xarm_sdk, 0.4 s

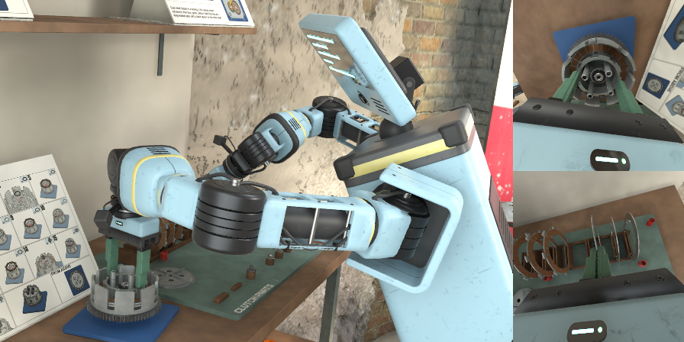R 599 -133 123, 71 -7 -71, -9 -100 0, 1. L 530 342 97, 0 0 -100, 97 -26 0, 66. Base. Camera -59 1377 602, 31 -92 -24, -94 -34 9
right.set_servo_cartesian([598.7, -132.5, 123.0, 179.7, -45.1, -4.9])
right.set_gripper_position(8)
left.set_servo_cartesian([530.2, 342.0, 96.7, 179.9, 0.1, 74.8])
left.set_gripper_position(513)
base.move(0.0, 0.0, 0.0)

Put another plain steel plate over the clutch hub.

right.set_servo_cartesian([569.5, -123.1, 169.8, 182.3, -44.8, -6.8])
right.set_gripper_position(0)
left.set_servo_cartesian([530.1, 339.4, 121.5, 179.6, 0.5, 74.3])
left.set_gripper_position(462)
